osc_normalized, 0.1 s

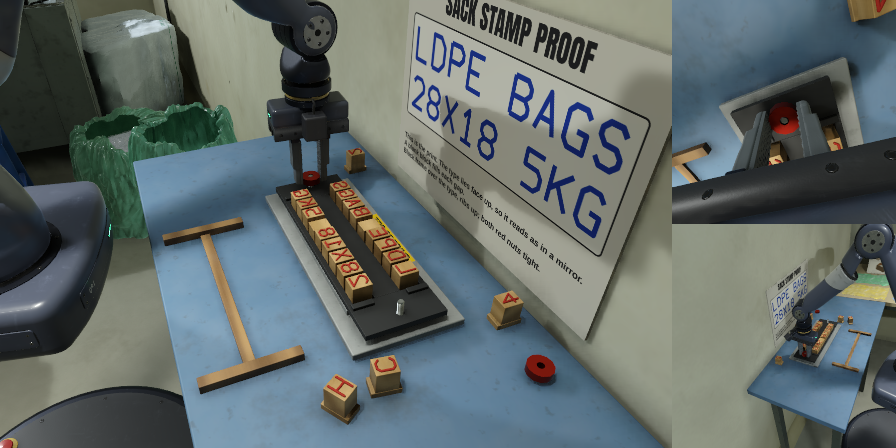R 475 146 50, 0 0 -100, 99 12 0, 28. Camera 387 -552 460, 15 80 -59, 98 -18 -1

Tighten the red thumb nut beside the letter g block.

[0.000, 0.000, 0.000, 0.000, -0.001, -0.356, 0.72]
